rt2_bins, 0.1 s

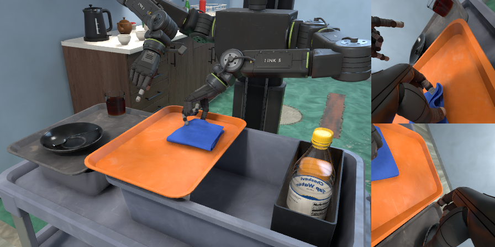R 549 -169 1005, 11 -29 -95, 94 35 0, 60, tips 12 -10 103, 12 89 104, 5 36 62, -8 33 56, -18 33 50. L 499 -30 920, 31 7 -95, -40 92 -6, 13, tips 13 -23 104, 13 -60 105, 5 -37 57, -8 -34 51, -18 -34 46. Camera 1193 320 1291, -79 -43 -43, -48 88 0

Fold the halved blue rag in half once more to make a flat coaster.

0 128 128 128 128 128 128 66 128 128 128 128 128 128 128 128 128 128 128 128 128 128 128 128 128 128 128 128 128 216 128 128 128 128 127 129 128 128 128 128 128 129 128 128 128
